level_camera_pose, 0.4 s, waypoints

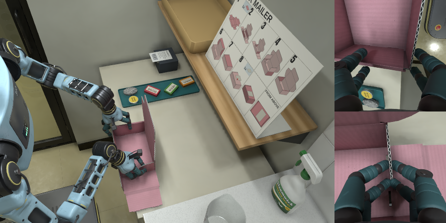R -52 1076 551, 56 82 9, 19 -2 -98, 0, tips 19 -7 130, 19 7 130, -19 6 130, -19 -6 129. L -158 1039 740, 21 98 6, -94 22 -26, 77, tips 19 47 131, 19 -46 131, -19 -47 131, -19 46 131. Base. Camera 1906, 4 78 63, 100 -6 0
R487769388556582509519498402000t500500500i500500500m500500500r500500500 L461760435521598506406522474077t500500500i500500500m500500500r500500500 B500500500

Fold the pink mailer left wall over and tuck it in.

R487769388557582509519498402000t500507497i500487494m500488494r500512494 L459757438532595502409531473077t500499500i500501500m500500499
